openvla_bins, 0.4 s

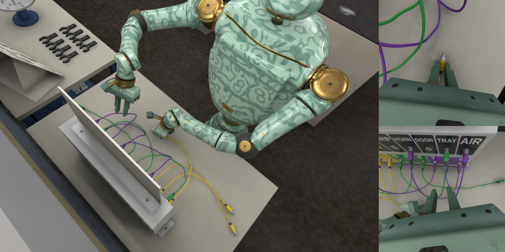R -264 -58 897, -27 76 59, -90 -42 13, 24. L -150 23 1081, -46 27 85, 42 -77 47, 13. Base. Camera 982, 9 -49 -87

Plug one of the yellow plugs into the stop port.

155 107 154 135 87 53 57 141 108 107 129 122 117 0 128 128 128
